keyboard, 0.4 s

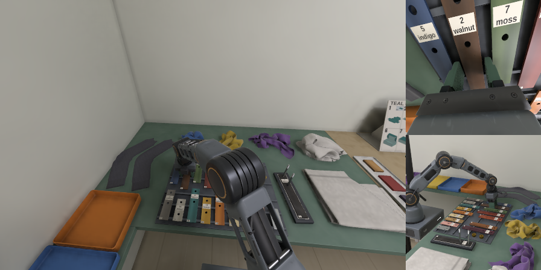R -78 602 498, 1 99 12, 100 0 -9, 44. Base. Camera 628, 0 60 80, 100 0 0

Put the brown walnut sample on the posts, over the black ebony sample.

> f1 x9
